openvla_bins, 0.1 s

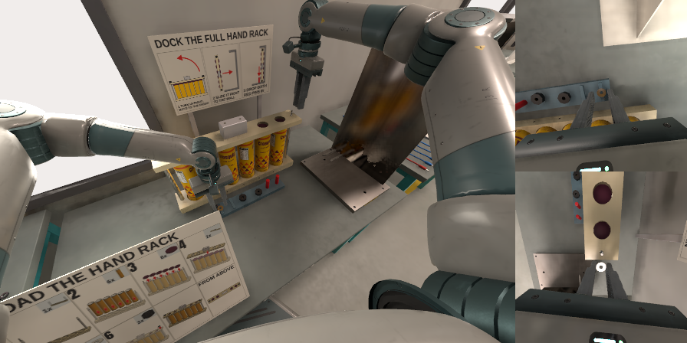R 162 -268 681, 0 68 73, -37 -68 63, 23. L -146 125 657, 0 68 74, -87 37 -33, 32. Base. Camera 626, 0 -68 -73

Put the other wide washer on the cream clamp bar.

128 128 128 128 128 128 25 128 128 128 128 128 128 63 128 128 128
